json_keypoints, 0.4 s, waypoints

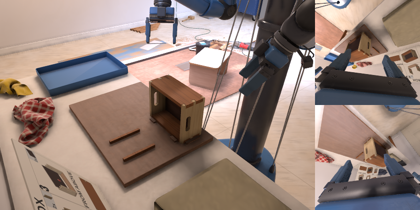R 373 -192 272, 34 40 -85, -77 64 0, 94. L 374 222 273, 33 -40 -85, 77 64 0, 94. Base. Camera 931 594 617, -47 -68 -56, -82 57 -1
{"right": {"points": [332.6, -239.9, 374.3, 417.0, -228.0, 272.4, 329.1, -155.3, 271.9]}, "left": {"points": [333.8, 270.4, 375.1, 417.6, 258.6, 272.8, 330.4, 185.9, 272.7]}, "base": [0.0, 0.0, 0.000]}

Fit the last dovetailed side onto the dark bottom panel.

{"right": {"points": [331.4, -241.1, 374.3, 416.0, -229.3, 272.5, 328.4, -156.3, 272.1]}, "left": {"points": [333.7, 271.5, 376.2, 417.2, 259.9, 273.7, 330.2, 187.0, 274.0]}, "base": [-0.1, 0.0, 0.000]}
